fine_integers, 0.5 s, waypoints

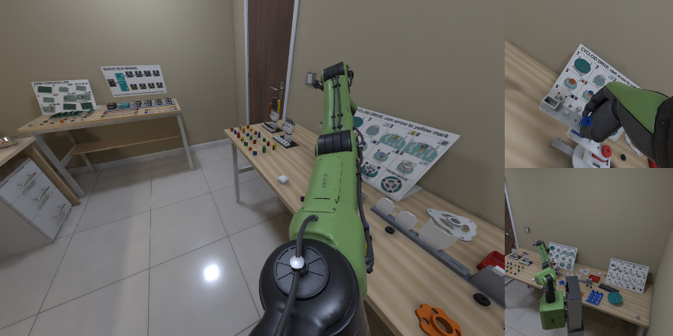R 124 -842 245, 1 -1 -100, -58 -82 0, 17, tips 15 29 124, 24 60 125, 5 62 125, -10 43 56. Base. Head -60 35. Camera 94 -77 509, 41 -71 -57, -87 -50 0
12386,-84192,24491,29875,-9518,121,1732,1537,2850,12412,2397,5995,12528,549,6169,12482,-1013,4311,5554,0,0,0,-10471,6120

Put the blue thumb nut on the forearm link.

12386,-84192,23891,29871,-9509,123,204,1690,3959,12092,2220,5328,12257,618,5874,12397,-1010,4270,5592,60,0,1,-10460,6286
